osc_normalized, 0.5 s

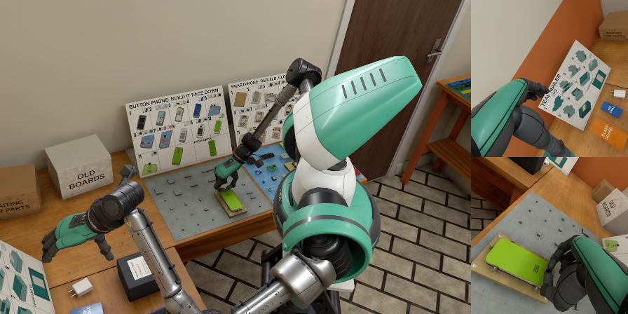R 256 -412 854, -2 9 -100, 86 51 2, 1, tips 18 34 107, 19 56 108, 6 45 63, -10 43 56, -22 42 51. L 530 276 1293, 0 0 -100, -100 0 0, 96, tips 15 12 123, 21 -106 124, 4 -106 125, -13 -107 122, -28 -104 102. Base. Camera 237 854 2098, 0 -76 -64, -99 -8 11

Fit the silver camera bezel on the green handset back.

[-0.006, 0.005, -0.029, 0.000, 0.000, 0.000, 1.00, 0.000, 0.000, 0.000, 0.000, 0.000, 0.000, 0.000, 0.000, 0.000, 0.000, 0.000, 0.000, 0.000, 0.000, 0.000, 0.000, 0.000, 0.000, 0.000, 0.000, 0.000, -1.00, 0.000, 0.000, 0.000, 0.000, 0.000, 0.000, 0.000, 0.000, 0.000, 0.000, 0.000, 0.000, 0.000, 0.000, 0.000, 0.000, 0.000, 0.000]
